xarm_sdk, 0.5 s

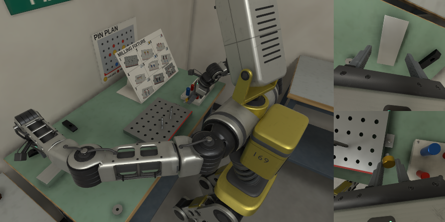R 371 -172 67, 38 25 -89, 53 -85 -1, 29. L 524 490 76, 0 0 -100, 96 27 0, 83. Base. Camera -83 535 740, 48 -56 -67, -74 -67 2
right.set_servo_cartesian([370.6, -172.2, 67.1, -179.5, -27.1, 31.9])
right.set_gripper_position(225)
left.set_servo_cartesian([523.9, 489.6, 76.3, 179.9, 0.1, 105.8])
left.set_gripper_position(638)
base.move(0.0, 0.0, 0.0)

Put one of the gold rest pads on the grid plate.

right.set_servo_cartesian([396.7, -97.8, 121.9, -179.9, -6.2, 14.2])
right.set_gripper_position(0)
left.set_servo_cartesian([524.1, 489.8, 76.1, 179.9, 0.2, 105.8])
